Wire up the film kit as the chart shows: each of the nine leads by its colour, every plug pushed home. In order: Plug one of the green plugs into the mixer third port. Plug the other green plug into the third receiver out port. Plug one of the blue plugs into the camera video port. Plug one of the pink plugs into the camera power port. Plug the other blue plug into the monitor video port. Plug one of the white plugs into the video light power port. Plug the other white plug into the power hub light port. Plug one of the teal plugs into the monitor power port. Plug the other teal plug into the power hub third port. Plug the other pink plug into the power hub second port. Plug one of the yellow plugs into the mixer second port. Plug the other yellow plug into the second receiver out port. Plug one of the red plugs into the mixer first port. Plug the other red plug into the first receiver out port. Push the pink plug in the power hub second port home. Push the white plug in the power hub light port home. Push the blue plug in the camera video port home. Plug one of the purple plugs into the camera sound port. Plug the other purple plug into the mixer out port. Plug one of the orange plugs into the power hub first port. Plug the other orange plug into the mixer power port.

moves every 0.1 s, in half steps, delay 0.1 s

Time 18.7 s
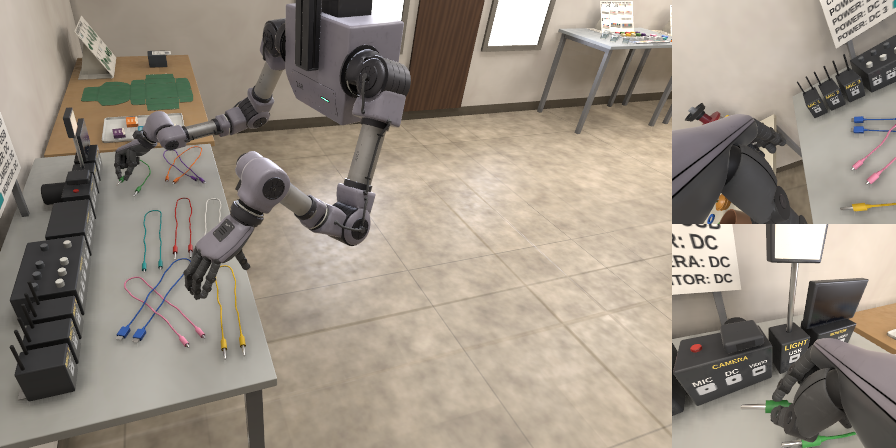C535 R331705599480586454412506548000t514534624i521553625m505545563r488543555l472540551e438661643 L448661430500600500581500558096t515512623i526395624m505394625r484394622l460398603e514663484

R516494472500528500500t508530486i498471483
R514494473500528500500t508527488i498474485
R515494475500526500500t508528487i498472484
R516494476500526500500t508530486i498471482
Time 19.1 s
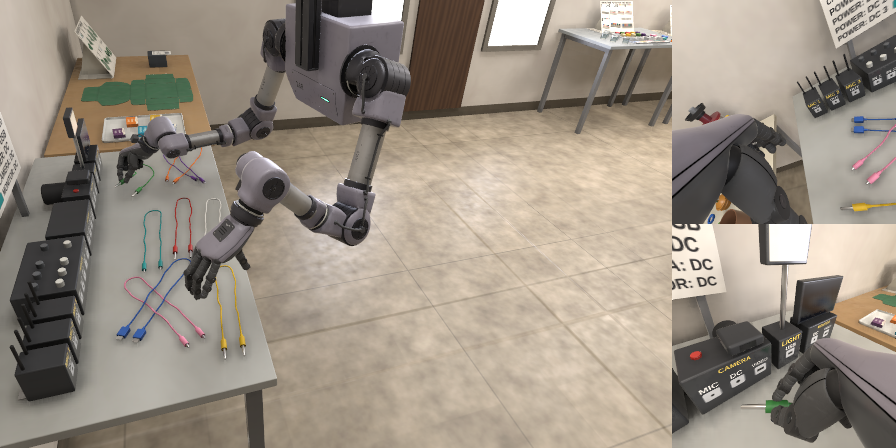C535 R334703593471586459424506565000t514534624i521553625m505545563r488543555l472540551e441667632 L448661429500600500581500558096t515512623i526395624m505394625r484394622l460398603e514663484

R516496476500526500500t507523491i498477488
R515498475500526500500t507524490i498476487
R517496474500528500500t508527488i498474485
R519496473500528500500t507520492i498480490m500501499
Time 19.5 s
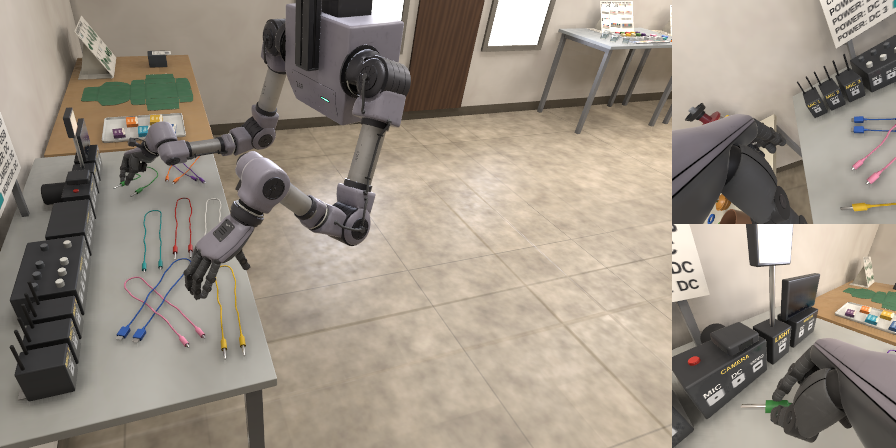C535 R337702589464586464437506577000t514534624i521553625m505545563r488543555l472540551e444669623 L448661430500600500581500558096t515512623i526395624m505394625r484394622l460398603e514664484

R517498474502528499500t507515495i499485493
R516498476502528499500t507513496i499487494
R517498478500526500500t506517494i499484492
R518498480500526500500t504516495i499485493
